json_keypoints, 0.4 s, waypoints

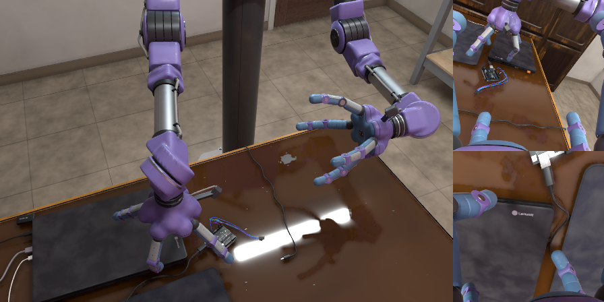R 758 -351 60, -3 -6 -100, 85 -53 1, 116, tips 0 -68 179, 146 0 158, 0 67 179, -146 0 157. L 659 30 226, 2 -100 -7, -38 -7 92, 195, tips 0 110 179, 110 0 179, 0 -109 179, -110 0 179. Camera 1271 -327 904, -67 14 -73, 20 98 1
{"right": {"points": [761.4, -343.3, 179.7, 700.3, -314.5, 59.6, 815.2, -386.5, 60.4], "thumb": [0.0, -68.0, 179.2], "index": [145.9, 0.0, 157.5], "middle": [0.1, 67.2, 179.1], "ring": [-146.2, 0.0, 157.4]}, "left": {"points": [656.9, 149.4, 234.1, 618.9, 21.8, 325.0, 700.0, 37.7, 126.1], "thumb": [0.0, 109.7, 178.9], "index": [109.8, 0.0, 178.8], "middle": [-0.1, -109.4, 178.6], "ring": [-109.8, 0.0, 178.8]}}

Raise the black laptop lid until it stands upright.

{"right": {"points": [756.4, -338.8, 147.1, 686.2, -316.9, 27.2, 816.7, -383.8, 28.2], "thumb": [0.0, -73.1, 179.2], "index": [146.2, 0.0, 157.3], "middle": [0.1, 73.2, 179.0], "ring": [-145.5, 0.0, 157.8]}, "left": {"points": [656.9, 149.3, 234.2, 618.8, 21.6, 325.1, 700.0, 37.6, 126.2], "thumb": [0.0, 109.8, 178.8], "index": [109.9, 0.0, 178.8], "middle": [0.0, -110.3, 178.7], "ring": [-109.9, 0.0, 178.8]}}
